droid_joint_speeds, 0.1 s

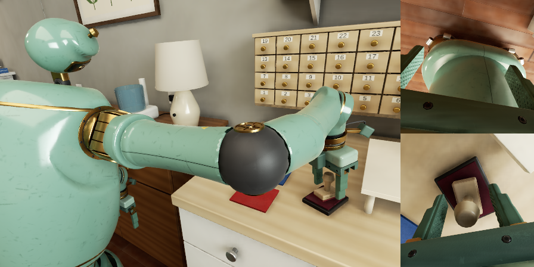R joints 74 100 -58 96 121 -97 62, 428 -615 845, 12 -8 -99, -58 -81 -1, 57. L joints 5 13 -43 118 43 -124 88, 286 88 535, 0 0 -100, 0 -100 0, 110. Torso joints 152. Camera -144 -673 1212, 73 57 -37, 58 -81 -9

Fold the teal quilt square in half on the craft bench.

[0.02, -0.17, 0.65, -0.10, 0.38, -0.92, 0.48, 0.48, 0.00, 0.00, 0.00, -0.01, 0.00, 0.00, 0.00, 0.00, 0.000]
